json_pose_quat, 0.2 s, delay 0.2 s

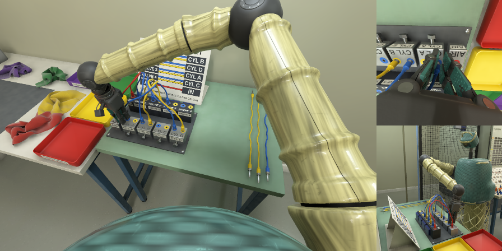R 636 293 911, 16 -8 -98, 49 87 1, 12. Camera 127 1 1450, 66 1 -76, 2 -100 0
{"arm": {"position": [0.636, 0.293, 0.911], "rotation": [0.086, 0.255, 0.963, -0.019], "gripper": 0.012}}

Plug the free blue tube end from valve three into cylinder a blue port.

{"arm": {"position": [0.636, 0.292, 0.895], "rotation": [0.081, 0.259, 0.962, -0.021], "gripper": 0.000}}
